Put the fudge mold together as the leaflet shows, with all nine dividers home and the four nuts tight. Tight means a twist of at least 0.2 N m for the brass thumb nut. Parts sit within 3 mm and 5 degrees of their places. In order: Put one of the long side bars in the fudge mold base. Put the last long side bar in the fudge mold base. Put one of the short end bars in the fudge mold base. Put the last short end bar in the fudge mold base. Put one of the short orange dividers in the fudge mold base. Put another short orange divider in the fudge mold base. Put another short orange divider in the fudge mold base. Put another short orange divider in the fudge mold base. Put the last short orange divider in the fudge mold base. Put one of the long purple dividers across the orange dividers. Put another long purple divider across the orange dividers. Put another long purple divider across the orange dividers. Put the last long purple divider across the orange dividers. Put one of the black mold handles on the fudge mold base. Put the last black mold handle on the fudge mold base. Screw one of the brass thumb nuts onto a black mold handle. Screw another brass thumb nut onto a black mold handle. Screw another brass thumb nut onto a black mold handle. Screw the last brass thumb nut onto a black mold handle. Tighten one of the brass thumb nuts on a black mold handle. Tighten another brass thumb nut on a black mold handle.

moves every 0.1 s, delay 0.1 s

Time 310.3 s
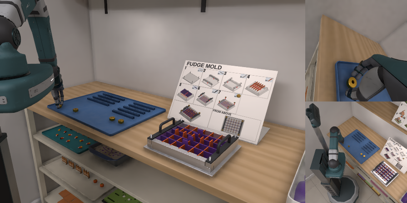C519 R375609553500600500489500599029t515525625i524569625m507569625e385474494

R500500500t500505500i500496500m500496500
R500499500t500505500i500496500m500496500
Rt500499500i500501500m500495500
Rt500503499i500499500m499500500
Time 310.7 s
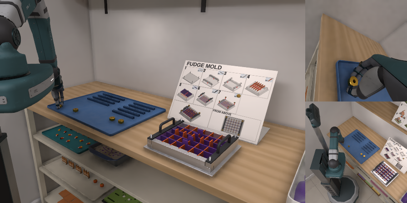C519 R375610553500600500489500599022t515529625i524566626m507566625e385474494

Rt500507498i499498499m499498499
Rt501511497i499495499m499498498
R500499500t501508498i499496499
R501494500t501508498m500496499
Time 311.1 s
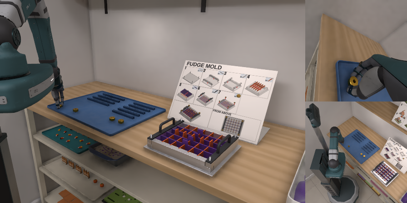C519 R375610553500600500489500599021t515530624i524566625m506565625e385474494

R501488500
R500482500i500495499
R501480499
R508481496500502500500t500508498
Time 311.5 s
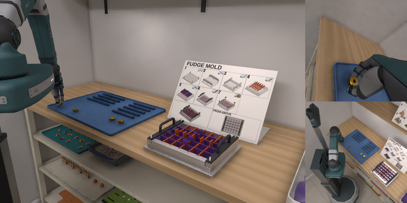C519 R375604553500600500489500599020t515530624i524566625m506565625e385469491

R519485491500504500500
R534490485500507500500t500509498m500496498
R546493481500509500500t501509498
R552495477500511500500
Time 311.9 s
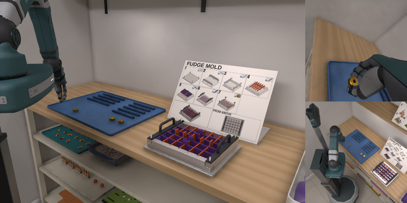C519 R385599549500600500496500600020t515530624i524565625m506565625e392463488

R553497476499512500500t501510497m500495498
R553498476499512500500
R554499477500512500500i499495498
R554498477500513500500
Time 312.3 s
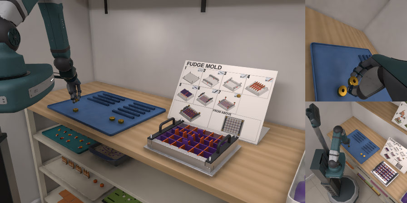C519 R406597539500600500514500599020t515530624i524566625m506565625e404460485

R554496478500513500500
R554496477500513500500
R556496476500514499500
R556496476500514500500
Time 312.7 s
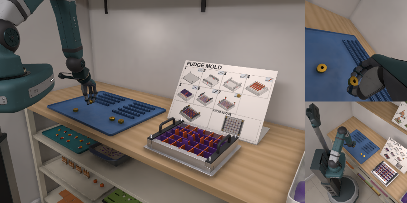C519 R427596530500600500533500595020t515530624i524565625m506565625e416458480

R555497477500514500500
R554497477499514500500
R554497476499514499500
R555496476500513499500
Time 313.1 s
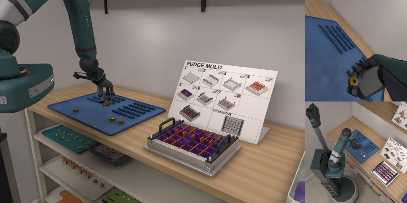C519 R449595521499600500551500586020t515530624i524565625m506565625e428457473

R554496476500513499500
R555497476500513500500
R555497477500513500500
R555497476500513500500
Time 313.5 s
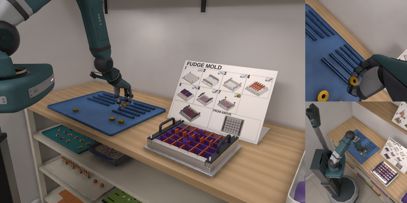C519 R471593512499600500567500575020t515530624i524565625m506565625e438457466

R555497476500512499500
R555497475500511499500
R555497474500511499500
R555497473500511500500
